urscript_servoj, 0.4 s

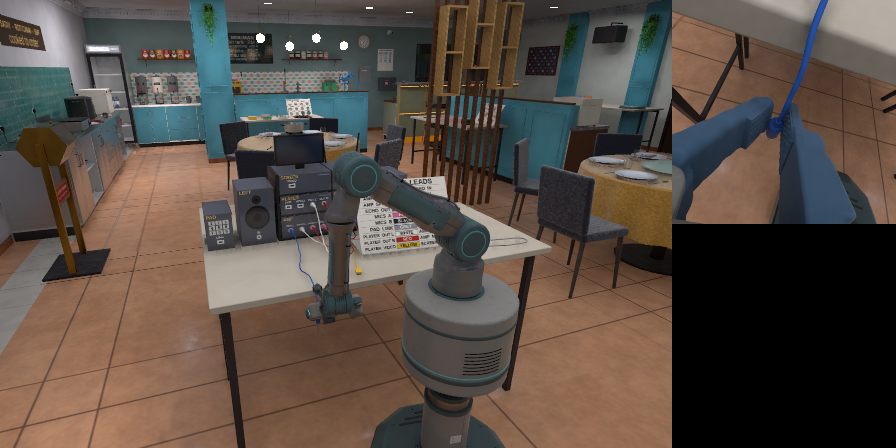R joints -97 51 126 -89 50 -3, 170 424 723, 76 11 -64, 14 -99 0, 13. Torso joints 107. Base. Camera -1010 593 1511, 92 -18 -36, -19 -98 -1
servoj([-1.6912, 0.8964, 2.2010, -1.5559, 0.8716, -0.0551])
rq_move(217)
set_torso([0.107])
set_base([0.000, 0.000, 0.0000])

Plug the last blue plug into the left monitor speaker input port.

servoj([-1.7007, 0.8538, 2.2188, -1.5259, 0.8730, -0.0876])
rq_move(255)
